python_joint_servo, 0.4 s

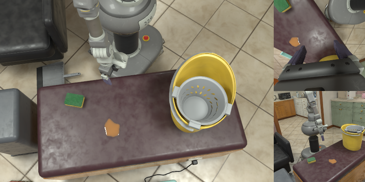R joints 81 45 14 125 -12 12 -72, 199 -343 218, 12 5 -99, -23 97 2, 94. Torso joints 8. Camera 585 -679 1368, -20 27 -94, 80 60 0
arm.servo_j([1.407, 0.778, 0.249, 2.183, -0.211, 0.204, -1.251])
arm.gripper.move(0.094)
torso.move(0.008)

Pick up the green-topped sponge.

arm.servo_j([1.718, 0.970, 0.356, 1.911, -0.321, 0.372, -1.523])
